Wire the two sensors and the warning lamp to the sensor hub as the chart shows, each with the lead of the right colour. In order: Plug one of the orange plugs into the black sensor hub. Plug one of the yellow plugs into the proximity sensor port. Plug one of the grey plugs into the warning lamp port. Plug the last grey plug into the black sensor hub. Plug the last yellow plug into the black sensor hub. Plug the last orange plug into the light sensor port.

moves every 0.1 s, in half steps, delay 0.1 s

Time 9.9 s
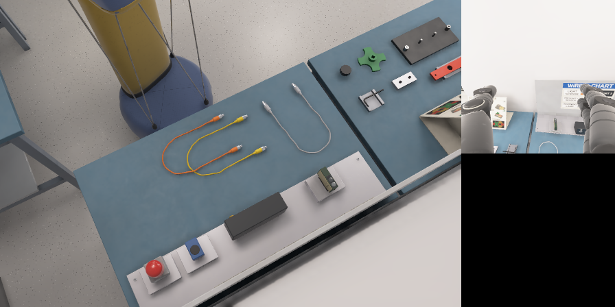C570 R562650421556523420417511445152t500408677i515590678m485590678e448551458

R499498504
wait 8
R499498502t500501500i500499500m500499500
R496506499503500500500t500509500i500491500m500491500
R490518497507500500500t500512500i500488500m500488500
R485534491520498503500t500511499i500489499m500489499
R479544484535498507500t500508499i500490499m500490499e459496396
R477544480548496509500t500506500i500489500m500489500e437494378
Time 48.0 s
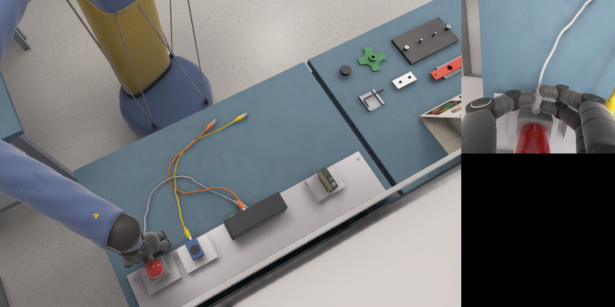C570 R437805282500600500585500552005t500485658i515511660m485513660e353670332

R504496498
R506496492
R507496490
hold
hold
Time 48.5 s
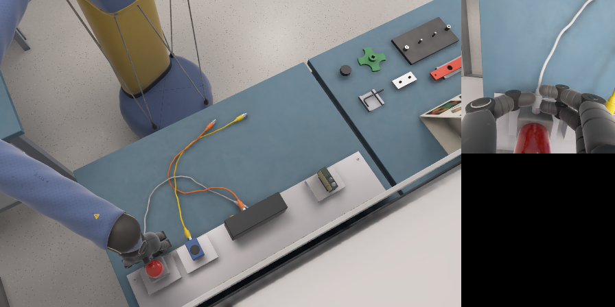C570 R437804282500600500585500552005t500485658i515511660m485513661e354670332

R500498500
R497498508
R497498508
hold
hold
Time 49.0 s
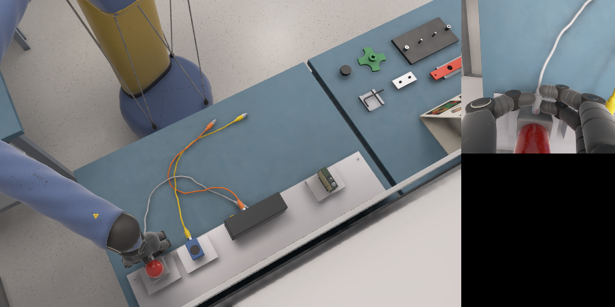C570 R438805282500600500585500552005t500484658i515511660m485513660e353670332

R499496504t500514492i500490494m500487493
R500496503t500504497i500499497m500496496
Rt500494500i500510500m500507499
Rt500490502i500513501m500511500
Rt500489502i500513501m500511500
Rt500494501i500507501m500506501
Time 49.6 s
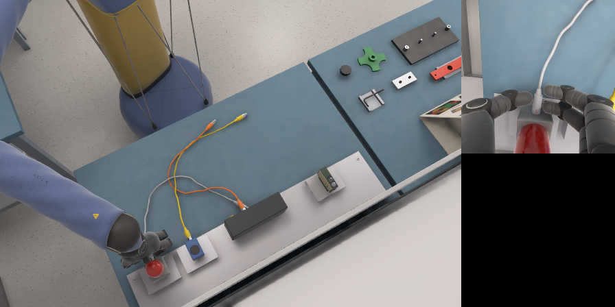C570 R437805282500600500585500552021t500477659i515520660m485521660e353670332

Ri500502500m500502500
Rt500500499
R499494504
R498482506t500501500
R497468513e492488501
R504456528496496499500e484482505
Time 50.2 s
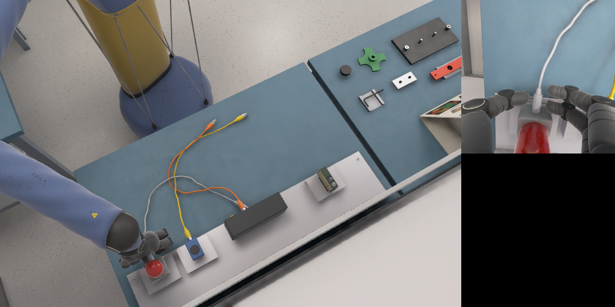C570 R437803282500600500585500552028t500474659i515525660m485525660e352670333

R513452548490492497500e468482508
R530466573476488495500e456496511
R549478593466482489500e459498511
R558500608463478489500e478510506
R566506611469474488500e497512500
